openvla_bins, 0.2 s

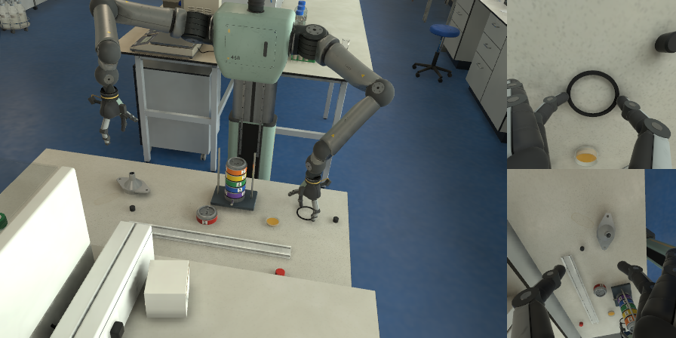R -507 -129 1595, -7 80 60, 34 -55 77, 80, tips 0 -50 145, 23 103 129, 0 48 147, -23 103 129. L 217 167 1768, -7 80 59, 44 56 -71, 74, tips 0 49 145, 23 -100 131, 0 -43 147, -23 -102 129. Base. Camera 1162, 7 -81 -58

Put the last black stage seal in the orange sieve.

128 128 128 128 128 128 163 128 128 128 128 128 128 128 128 128 128 128 128 128 128 128 128 128 128 120 128 129 128 128 131 131 128 130 127 128 130 130 128 128 128
